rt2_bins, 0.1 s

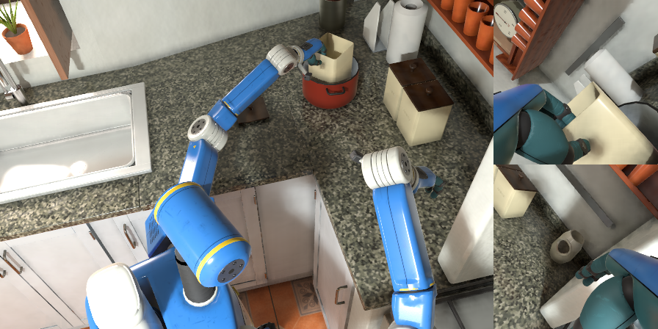R 544 -80 317, 0 0 -100, 100 0 0, 96, tips 15 -12 123, 21 106 124, 4 106 125. L 733 595 181, 46 19 -87, -79 -36 -49, 0, tips 17 -42 122, 22 -55 124, 5 -56 124. Base. Camera 33 -492 1188, 21 61 -77, 90 -44 -10

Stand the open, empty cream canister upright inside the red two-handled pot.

0 128 128 128 128 128 128 0 128 128 128 128 128 128 128 128 128 128 128 120 128 128 128 255 128 128 128 128 128 128 128 128 128 128 128 128
